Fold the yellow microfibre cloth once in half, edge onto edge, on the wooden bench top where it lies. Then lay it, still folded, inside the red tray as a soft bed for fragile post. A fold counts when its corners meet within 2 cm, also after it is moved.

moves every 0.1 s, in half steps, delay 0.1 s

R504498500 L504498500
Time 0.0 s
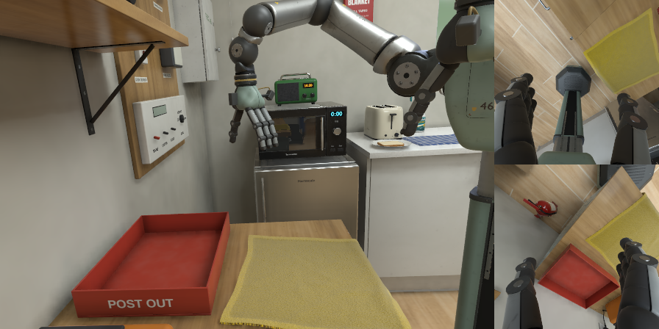C515 R500534462500600499567499426126t500425645i523574647m500574647r477574647e560445506 L572517352501600501433500574126t500576645i523426647m500426647r477426647e647434336

Ri500503499r500503499
Ri500511495r500511495
Ri500517491r500517491
Ri500520489r500520489
Ri500514491r500514491
Ri500513490r500513490
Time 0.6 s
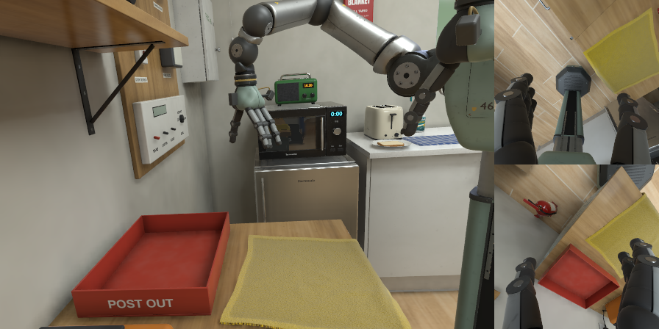C515 R500534462500600499567499426126t500425645i523589639m500574647r477589639e560445506 L572517352501600501433500574126t500576645i523426647m500426647r477426647e647434336

Ri500506495r500506495
Ri500509492r500509492
Ri500506494r500506494
R501516492500496500500t500504500m500496500
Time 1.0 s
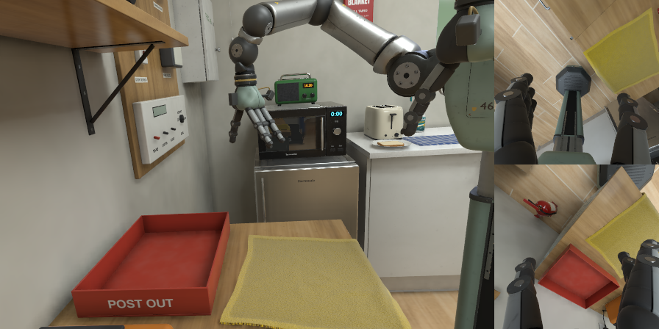C515 R500534462500600499567499426126t500424645i523599633m500574647r477599633e560445506 L572517352501600501433500574126t500576645i523426647m500426647r477426647e647434336

R500546476500490500500t500507500m500493500
R499572464500486500500t500510500m500490500
R496586456500482502500t500511500m500490500
R494590454500480502500t500510500m500489500
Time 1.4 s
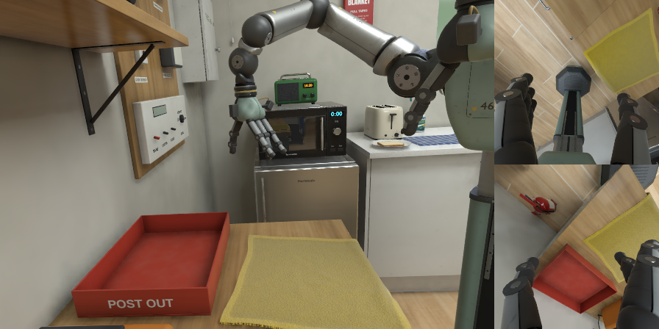C515 R500544457500600499572499430118t500431645i523598633m500567647r477598633e555448504 L572517352501600501433500574126t500576645i523426647m500426647r477426647e647434336

R496592454500482500500t500508500m500489500
R498588456500482500500t500506499m500489499
R498576460500484502500t500506499m500489499
R499566466498486502500t500506500m500489500
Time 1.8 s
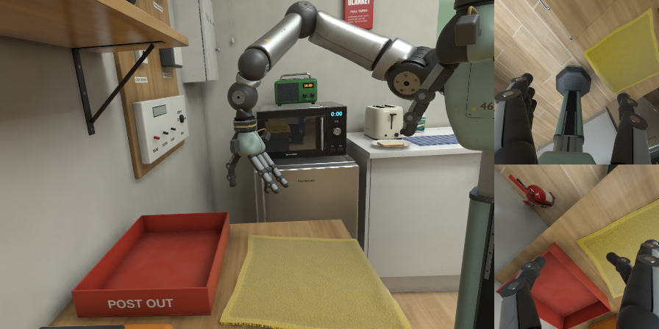C515 R498564447501600500581500441095t500441646i523598633m500554647r477598633e544455495 L572517352501600501433500574126t500576645i523426647m500426647r477426647e647434336

R499554472498488500500t500507500m500489500
R500534482500492500500t500508500m500489500
R501514492t500509500m500488500
Rt500509500m500488500
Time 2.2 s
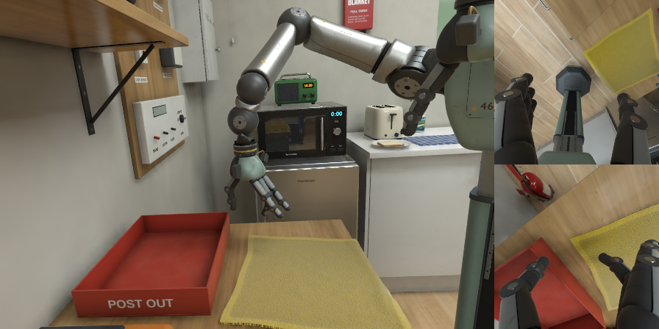C515 R497577441501600501586500448076t500447645i523598633m500541646r477598633e538460487 L572517352501600501433500574126t500576645i523426647m500426647r477426647e647434336

R504496502498500502500t500509500m500488500
Rt500509500m500495500
Rt500509500m500495500
Rt500509500
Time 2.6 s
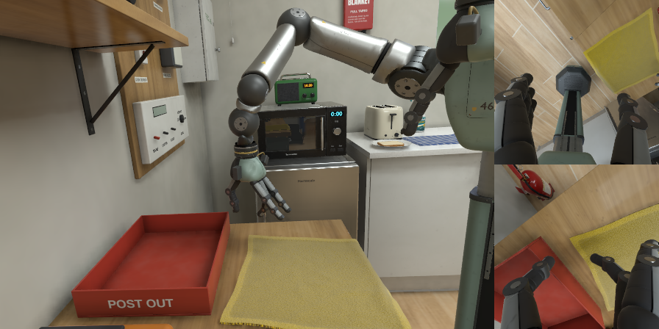C515 R497577441500600500586500449054t500457645i523598633m500528647r477598633e538460487 L572517352501600501433500574126t500576645i523426647m500426647r477426647e647434336

Rt500511500
hold
Rt500509498i500503497m500485496r500503497
Rt500501499i500504496m500500501r500504496
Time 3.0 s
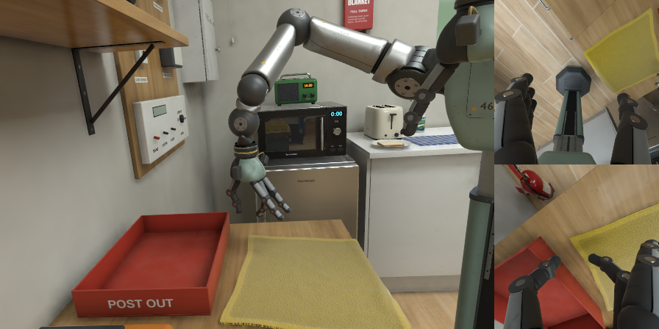C515 R497577441500600500586500449041t500467645i523598633m500526646r477598633e538460487 L572517352501600501433500574126t500576645i523426647m500426647r477426647e647434336

R502512502t500503500m500502501
R500536504500498500500i500504496r500504496
R500550504
R500550502t500502500
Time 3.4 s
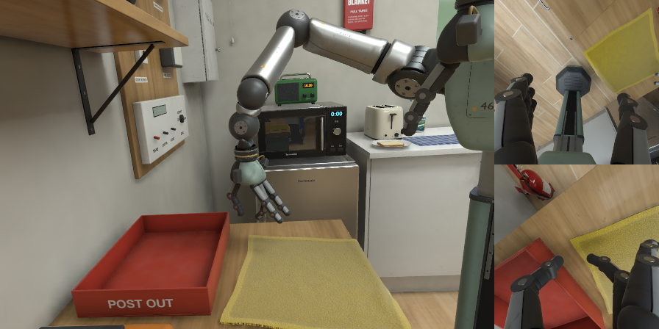C515 R497581441500600500586500449036t500471645i523597634m500525647r477597634e537462486 L572517352501600501433500574126t500576645i523426647m500426647r477426647e647434336

R502542502
R504532502
R504518500i500504497r500504497
hold
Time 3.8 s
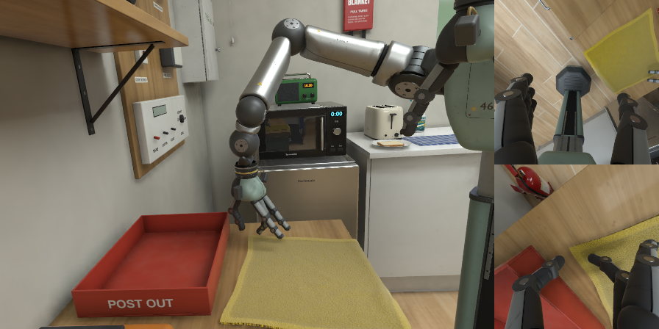C515 R497591441500600500586500449035t500472645i523597634m500526647r477597634e534467484 L572517352501600501433500574126t500576645i523426647m500426647r477426647e647434336

hold
Ri500504496r500504496
hold
Ri500504497r500504497
R504496502
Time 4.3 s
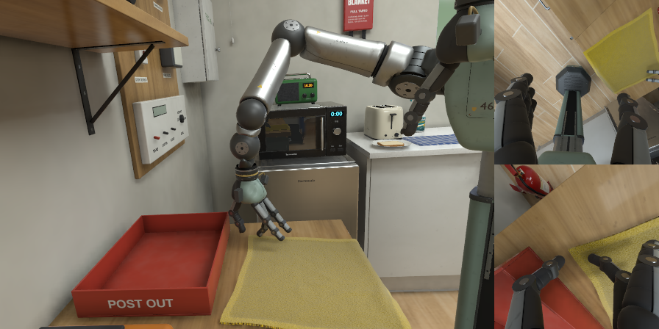C515 R497592441500600500586500449035t500472645i523599632m500526647r477599632e534468484 L572517352501600501433500574126t500576645i523426647m500426647r477426647e647434336

hold
Ri500501499r500501499
R504496500
hold
R504498500
R504500500
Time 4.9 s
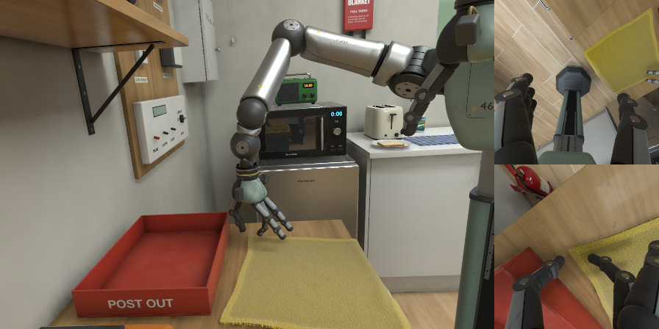C515 R497591442500600500586500449035t500472645i523602629m500526647r477602629e534468484 L572517352501600501433500574126t500576645i523426647m500426647r477426647e647434336

R502502500
R502504500
R502504500
R502502500
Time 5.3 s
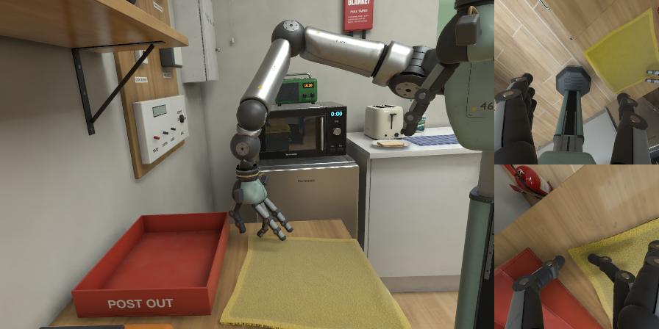C515 R497592441500600500586500449035t500472645i523602629m500526647r477602629e534468484 L572517352501600501433500574126t500576645i523426647m500426647r477426647e647434336

R504502500
R504502500
R502504500
R502504500
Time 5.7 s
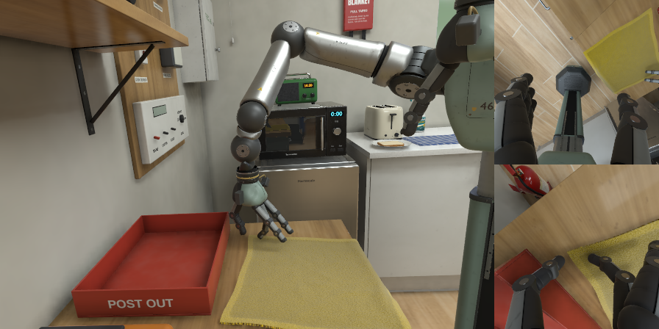C515 R497593441500600500586500449035t500472645i523602629m500526647r477602629e534469484 L572517352501600501433500574126t500576645i523426647m500426647r477426647e647434336

R502502500
R504502502
R504502502
Rm500501500
R502502502m500501500
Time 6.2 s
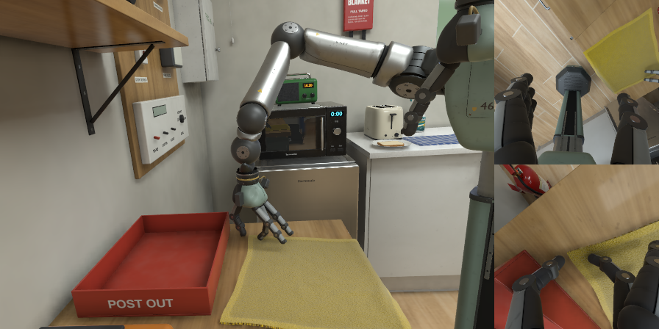C515 R497594441500600500586500449035t500472645i523602629m500525646r477602629e533470483 L572517352501600501433500574126t500576645i523426647m500426647r477426647e647434336

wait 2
Rt500502500m500499500
Rt500505500m500496500
hold
Rt500505500
Rt500505500m500496500
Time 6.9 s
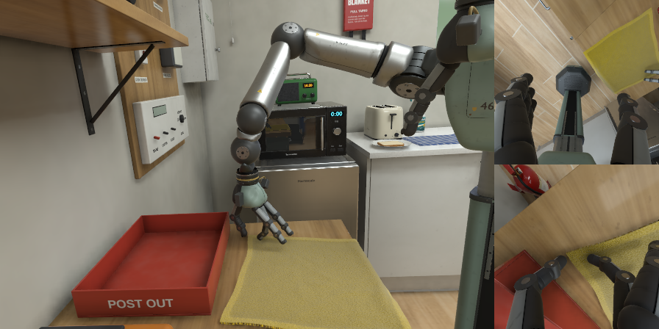C515 R497594441500600499586500449030t500476645i523602629m500524646r477602629e533470483 L572517352501600501433500574126t500576645i523426647m500426647r477426647e647434336

Rt500505500
Rt500505500m500496501
Rt500505500
R502502502t500505500m500496500
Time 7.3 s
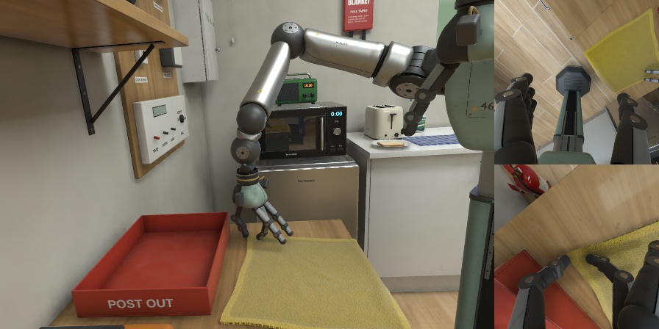C515 R497594441500600499586500449023t500481645i523602629m500522646r477602629e533470483 L572517352501600501433500574126t500576645i523426647m500426647r477426647e647434336

R502504502t500505500m500495500
Rt500505500m500495500
Rt500505500
Rt500505500m500496500
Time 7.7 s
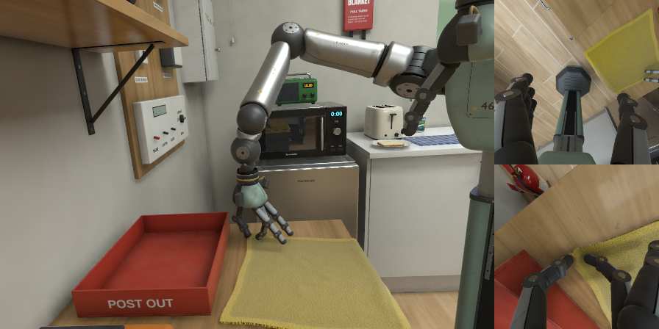C515 R497595441500600499586499449014t500486645i523602629m500519646r477602629e533470483 L572517352501600501433500574126t500576645i523426647m500426647r477426647e647434336

Rt500505500m500496500
Rt500505500m500496500
Rt500505500m500496500
Rt500505500
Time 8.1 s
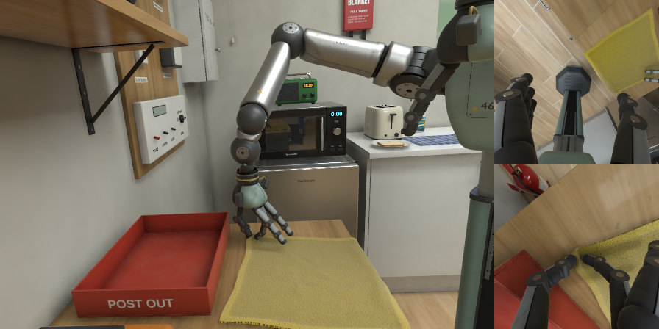C515 R497595441500600499586500449006t500491645i523602629m500516646r477602629e533470483 L572517352501600501433500574126t500576645i523426647m500426647r477426647e647434336

Rt500505500m500496501
Rt500505500m500499501
Rt500508496i500499501m500489496r500499501
Rt500519489i500495504m500471486r500495504
Rt500529480i500494505m500458472r500494505
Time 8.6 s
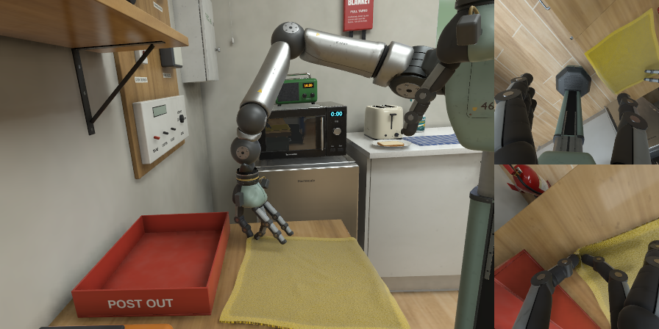C515 R497594441500600499586500449002t500495646i523602629m500515646r477602629e533470483 L572517352501600501433500574126t500576645i523426647m500426647r477426647e647434336

Rt500530479i500494505m500456470r500494505
Ri500494505r500494505
Ri500494505m500457471r500494505
Ri500493505r500493505
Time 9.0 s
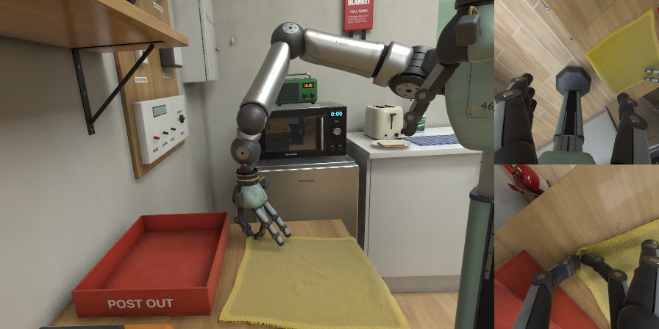C515 R497595441500600499586500449000t500496645i523596635m500514646r477596635e533470483 L572517352501600501433500574126t500576645i523426647m500426647r477426647e647434336

Ri500494504r500494504
R502494500i500497502r500497502
R500476502i500496502r500496502
R498458504500498500500i500496502r500496502
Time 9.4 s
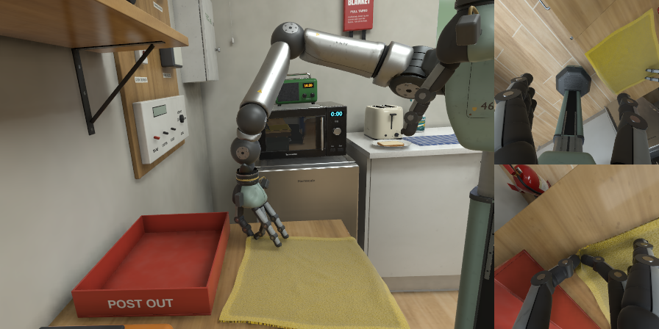C515 R497594441500600500586500449000t500496645i523589640m500514646r477589640e533470483 L572517352501600501433500574126t500576645i523426647m500426647r477426647e647434336

R496442502500492500500
R494434501502486500500i500496502r500496502
R492430499500478500500i500495502r500495502
R490430501500472500500
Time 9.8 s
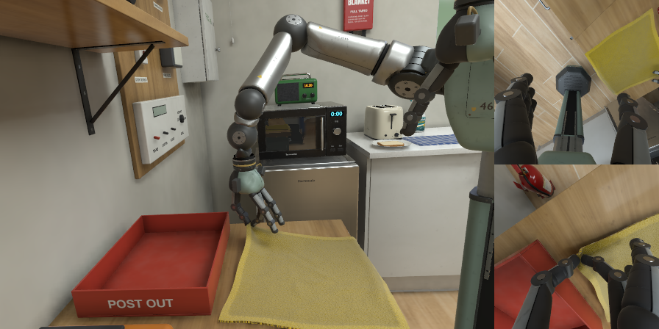C515 R495583442500600500589500454000t500496645i523585642m500514646r477585642e536463485 L572517352501600501433500574126t500576645i523426647m500426647r477426647e647434336

R488434501502470500500i500496502r500496502
R488438499502474500500i500497502r500497502
R492446499500478500500
R496458500500482500500i500498501r500498501
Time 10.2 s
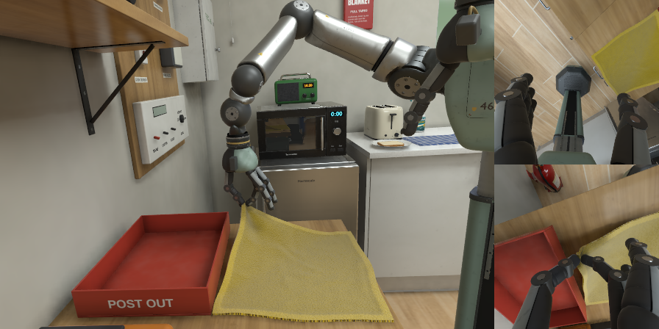C515 R492569442500600500597500474000t500496645i523580644m500514646r477580644e540455485 L572517352501600501433500574126t500576645i523426647m500426647r477426647e647434336

R500478502i500499500r500499500
hold
hold
hold
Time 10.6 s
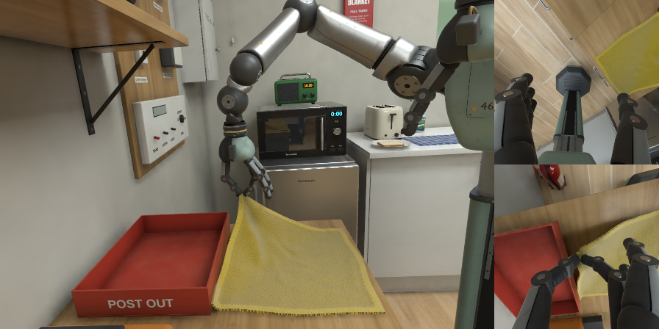C515 R491564442500600500598500482000t500496645i523578645m500514646r477578645e542452485 L572517352501600501433500574126t500576645i523426647m500426647r477426647e647434336

hold
hold
hold
R528500499500496502500
R554504501500494502500
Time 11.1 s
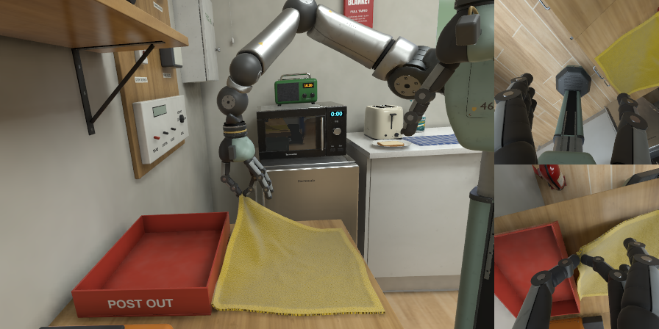C515 R492564442500600500598500482000t500496645i523578645m500514646r477578645e542452485 L572517352501600501433500574126t500576645i523426647m500426647r477426647e647434336

R568506502500492500500
R572508501500492500500
R573508503500492500500
R574510501500492500500
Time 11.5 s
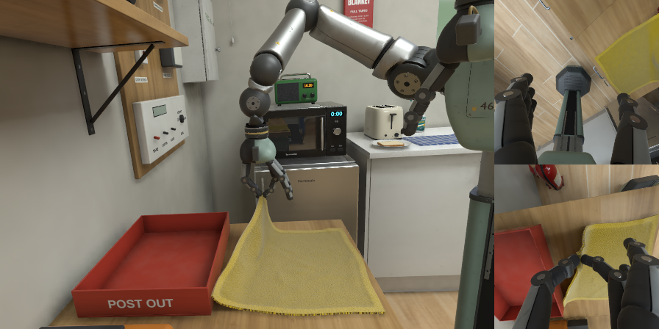C515 R506566442499600500599501488000t500496645i523578645m500514646r477578645e545451491 L572517352501600501433500574126t500576645i523426647m500426647r477426647e647434336

R574512501500492498500
R570516502500492498500
R570522500
R568528498
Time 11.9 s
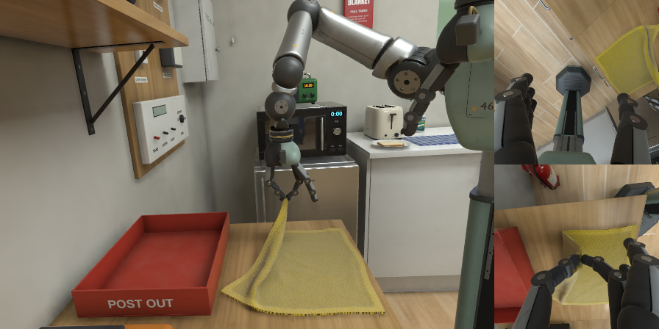C515 R522570443500600500600500494000t500496645i523578645m500514646r477578645e547452497 L572517352501600501433500574126t500576645i523426647m500426647r477426647e647434336

R566534496
R562538496
R562540496
R560540497
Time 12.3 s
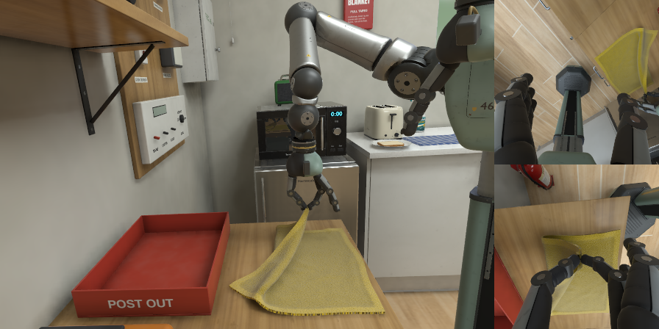C515 R535578442500600500600500494000t500496645i523578645m500514646r477578645e545455497 L572517352501600501433500574126t500576645i523426647m500426647r477426647e647434336

R564538496
R562534496
R562532496
R556528497
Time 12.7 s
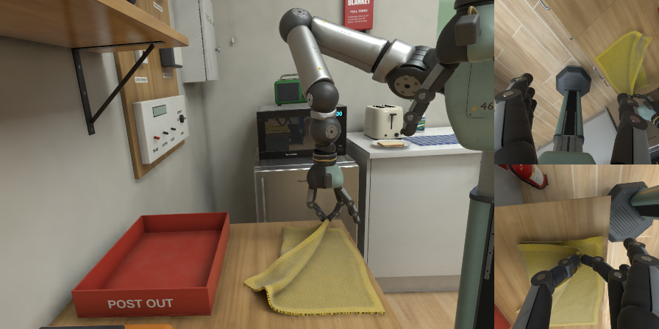C515 R548586441500600500600500493000t500496645i523578645m500514646r477578645e541459492 L572517352501600501433500574126t500576645i523426647m500426647r477426647e647434336

R540518496
R520506498
R514502499
R527510488500494498500e481548512
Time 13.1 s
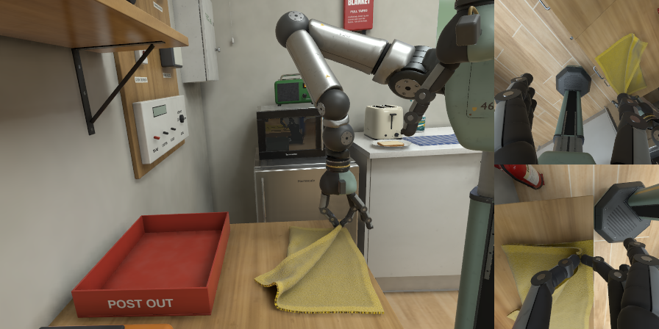C515 R555590441500600500600500493000t500496645i523578645m500514646r477578645e537462487 L572517352501600501433500574126t500576645i523426647m500426647r477426647e647434336

R532512481498492496500e478612548
R514504495498500500500e494640585
R491496517500506504500e513612581
R490494519502504504500e512552541
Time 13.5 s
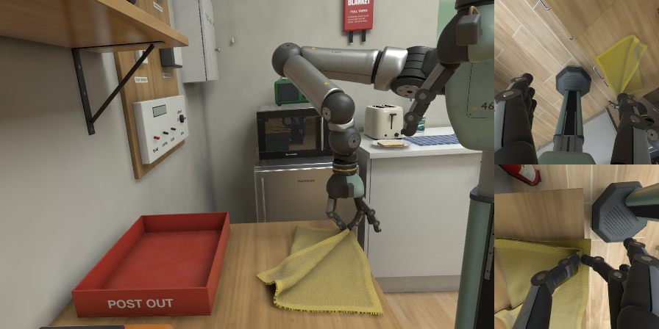C515 R559592439501600500600499495000t500496645i523578645m500514646r477578645e535482497 L572517352501600501433500574126t500576645i523426647m500426647r477426647e647434336

hold
hold
hold
hold
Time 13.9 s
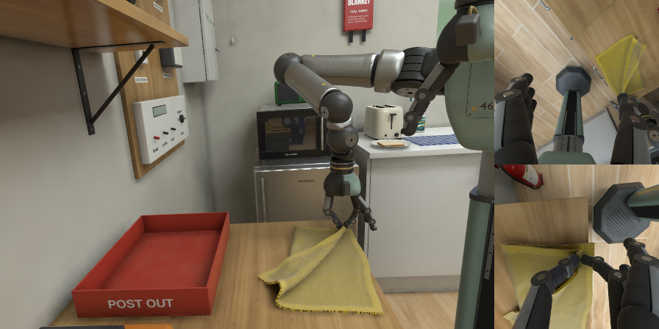C515 R558591441500600501600500494000t500496645i523578645m500514646r477578645e536488502 L572517352501600501433500574126t500576645i523426647m500426647r477426647e647434336

hold
Rt500524483i500503499m500462476r500503499
Rt500507493i500513493m500479490r500513493
Rt500488499i500514492m500500499r500514492
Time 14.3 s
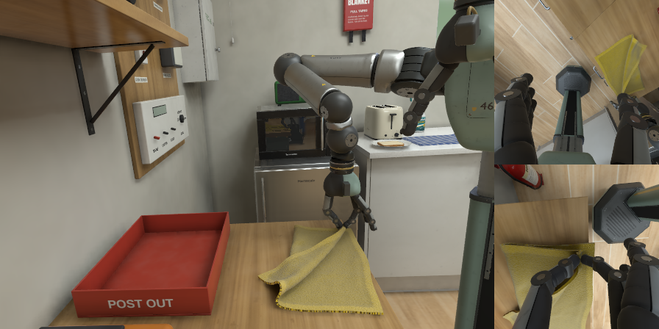C515 R558591441500600500600500494000t500496645i523579644m500513646r477579644e536488502 L572517352501600501433500574126t500576645i523426647m500426647r477426647e647434336

Rt500483500i500516490m500507501r500516490
Rt500482501i500514490m500510502r500514490
Ri500511491r500511491
Rt500494501i500507494m500504501r500507494
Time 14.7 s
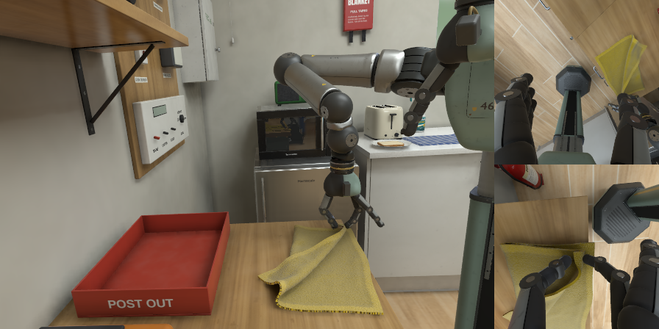C515 R558591441500600500600500494020t500480645i523598633m500519646r477598633e536488502 L572517352501600501433500574126t500576645i523426647m500426647r477426647e647434336

Rt500499500
hold
hold
R504476500501502494500
R506452497505502488500e506472501
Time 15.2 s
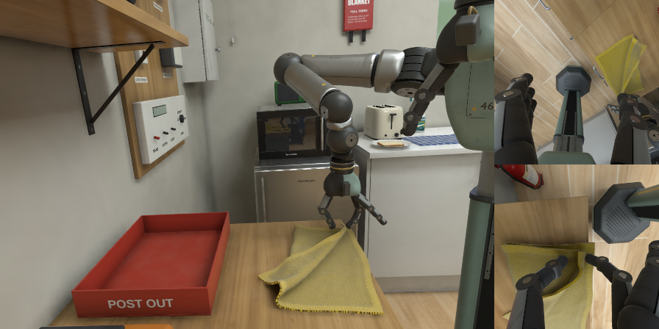C515 R558591441500600500600500494026t500477645i523602629m500521647r477602629e536488502 L572517352501600501433500574126t500576645i523426647m500426647r477426647e647434336

R508438497507500485500e506452497
R508430497507500483500e510444497
R508432499507500485500e512442497
R508442499505500489500e514446495
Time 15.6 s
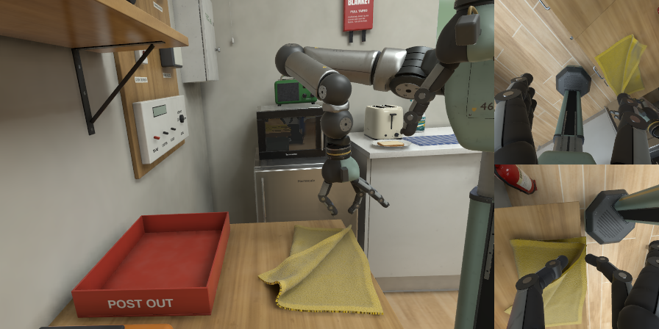C515 R559579441510599504599490493026t500477645i523603629m500521647r477603629e538480503 L572517352501600501433500574126t500576645i523426647m500426647r477426647e647434336

R506466499503500494500e508466495
Re500490496
hold
hold
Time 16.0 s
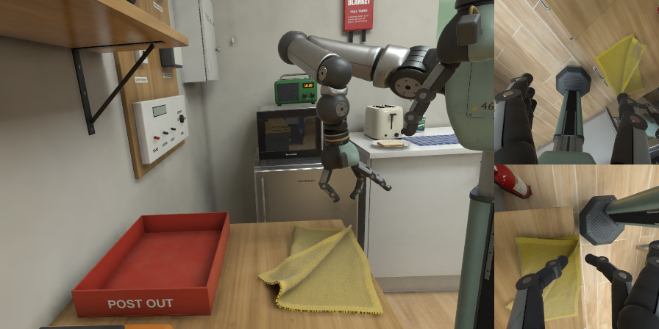C515 R560571441516599507599485493026t500477645i523603629m500521647r477603629e540473503 L572517352501600501433500574126t500576645i523426647m500426647r477426647e647434336

R502498500
hold
R489500489500504502500t500497500m500503500
R463502469500510504500t500495500m500505500
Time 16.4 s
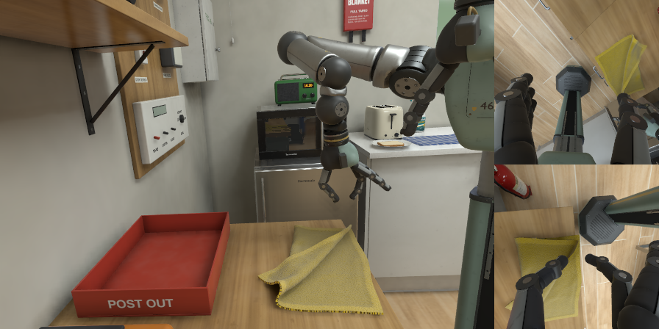C515 R559571441516599507599485493026t500477645i523603629m500521647r477603629e540473503 L572517352501600501433500574126t500576645i523426647m500426647r477426647e647434336

R442504453499516506500
R426506442499520508500
R422506439501522508500
R420506435499524510500
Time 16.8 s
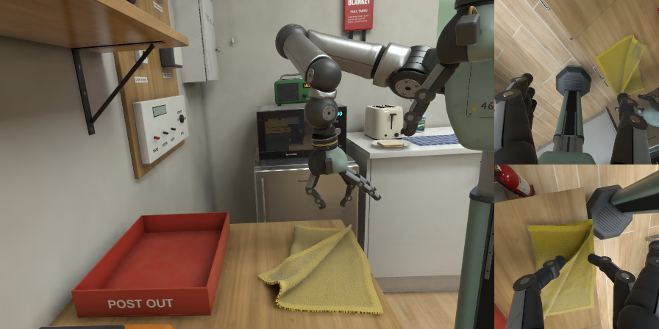C515 R548573431513599505598488482034t500473645i523603629m500525647r477603629e537468494 L572517352501600501433500574126t500576645i523426647m500426647r477426647e647434336

R420506437499522510500
R420504437499522510500e484500437
R420504437497522510500
R422506441497522508500
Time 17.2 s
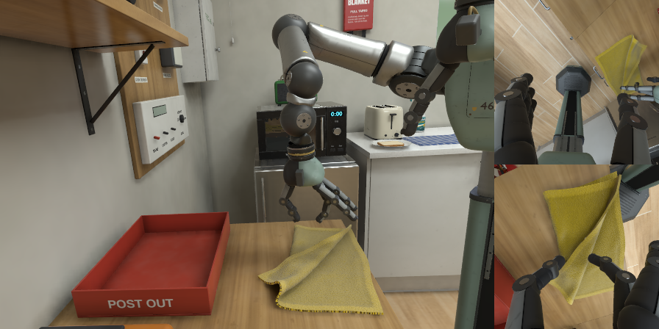C515 R529574417507600504594494465035t500472645i523603629m500526647r477603629e534466479 L572517352501600501433500574126t500576645i523426647m500426647r477426647e647434336

R426506442497520508500
R435504448497518508500
R443502453499516506500
R452502460499514506500
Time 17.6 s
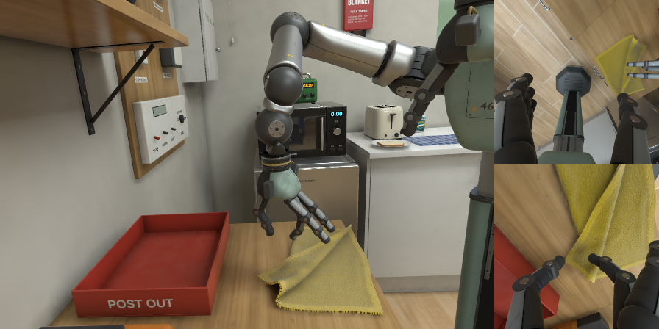C515 R512576404503600501587498451035t500472645i523603629m500526647r477603629e532467466 L572517352501600501433500574126t500576645i523426647m500426647r477426647e647434336

R467502473498510504500
hold
R500498500498500502500
R504496502
